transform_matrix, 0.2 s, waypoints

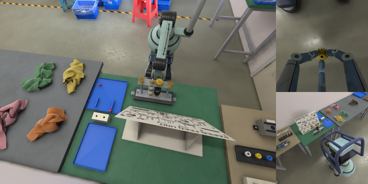R 225 -10 118, 0 0 -100, 65 76 0, 27, tips 0 -19 145, 20 11 146, -20 11 146. Base. Camera 1027 -30 1484, -46 -11 -88, -19 98 -3
matrix: -0.762 0.647 -0.001 0.225 0.647 0.762 0.000 -0.010 0.001 -0.001 -1.000 0.118; gripper: 0.027; thumb: 0.000 -0.019 0.145; index: 0.020 0.011 0.146; middle: -0.020 0.011 0.146
base: 0.000 0.000 0.000

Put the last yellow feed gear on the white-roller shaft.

matrix: -0.762 0.647 -0.002 0.235 0.647 0.762 0.000 -0.010 0.001 -0.001 -1.000 0.129; gripper: 0.011; thumb: 0.000 -0.016 0.144; index: 0.012 0.007 0.142; middle: -0.012 0.007 0.142
